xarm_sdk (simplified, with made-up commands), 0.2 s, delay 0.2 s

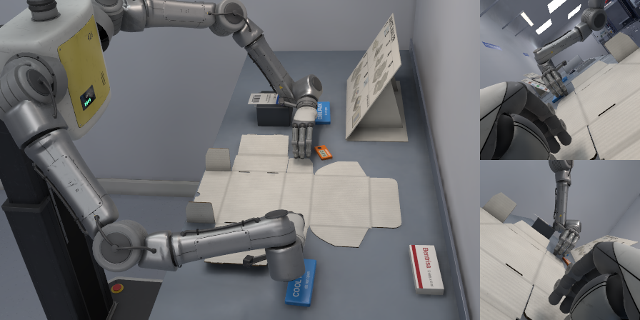R 634 -159 24, -1 51 -86, -1 86 51, 18, tips 16 34 134, 25 69 135, 6 69 135, -11 69 131. L 631 225 24, 1 -52 -86, 0 86 -52, 18, tips 16 -34 134, 25 -68 135, 6 -69 136, -11 -69 131. Base. Camera 771 -1215 988, -18 81 -56, 98 17 -8
right.set_servo_cartesian([633.5, -159.5, 23.6, 149.4, 0.0, -179.3])
right.set_gripper_position(150)
right.move_thumb(15.9, 34.3, 133.8)
right.move_index(24.7, 69.0, 135.2)
right.move_middle(6.3, 68.6, 135.2)
right.move_ring(-11.2, 69.3, 131.4)
left.set_servo_cartesian([631.2, 225.3, 24.1, -148.8, 0.4, -179.6])
left.set_gripper_position(147)
left.move_thumb(15.9, -34.4, 134.3)
left.move_index(24.8, -68.4, 135.1)
left.move_middle(6.3, -68.9, 135.6)
left.move_ring(-11.2, -69.4, 131.3)
base.move(0.0, 0.0, 0.0)

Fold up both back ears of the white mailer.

right.set_servo_cartesian([633.2, -149.9, 27.5, 149.4, -0.1, -179.3])
right.set_gripper_position(174)
right.move_thumb(15.7, 32.2, 134.4)
right.move_middle(6.3, 68.6, 135.5)
right.move_ring(-11.2, 69.6, 131.4)
left.set_servo_cartesian([631.3, 214.9, 28.4, -148.8, 0.4, -179.6])
left.set_gripper_position(171)
left.move_thumb(15.8, -32.0, 134.5)
left.move_index(24.8, -68.5, 135.2)
left.move_middle(6.3, -68.8, 135.9)
left.move_ring(-11.2, -69.7, 131.4)
base.move(0.0, -0.1, 0.0)
